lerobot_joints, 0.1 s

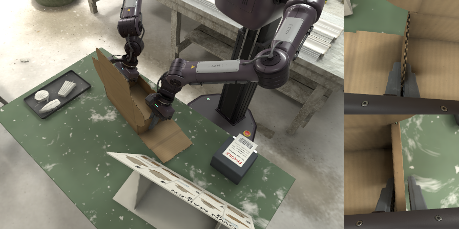R joints 72 36 -97 85 -51 -32 129, 589 -163 841, 45 -2 -89, 0 -100 2, 18. L joints 74 24 -101 80 -50 -35 138, 597 77 839, 50 0 -87, 0 -100 0, 3. Torso joints 769. Base. Camera 904 566 1690, -39 -45 -80, -78 62 3
{"right_j1.pos": 71.9, "right_j2.pos": 36.5, "right_j3.pos": -96.6, "right_j4.pos": 85.1, "right_j5.pos": -51.3, "right_j6.pos": -32.0, "right_j7.pos": 129.3, "right_grip.pos": 17, "left_j1.pos": 73.7, "left_j2.pos": 23.8, "left_j3.pos": -100.9, "left_j4.pos": 79.9, "left_j5.pos": -49.9, "left_j6.pos": -35.2, "left_j7.pos": 137.6, "left_grip.pos": 2, "t1.pos": 769.0, "forward.pos": 0.0, "left.pos": 0.0, "turn_left.pos": 0.0}

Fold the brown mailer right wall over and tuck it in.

{"right_j1.pos": 70.7, "right_j2.pos": 36.0, "right_j3.pos": -98.0, "right_j4.pos": 84.3, "right_j5.pos": -47.8, "right_j6.pos": -33.7, "right_j7.pos": 127.9, "right_grip.pos": 17, "left_j1.pos": 73.0, "left_j2.pos": 23.4, "left_j3.pos": -101.7, "left_j4.pos": 79.1, "left_j5.pos": -48.6, "left_j6.pos": -35.6, "left_j7.pos": 137.2, "left_grip.pos": 0, "t1.pos": 767.1, "forward.pos": 0.0, "left.pos": 0.0, "turn_left.pos": 0.0}
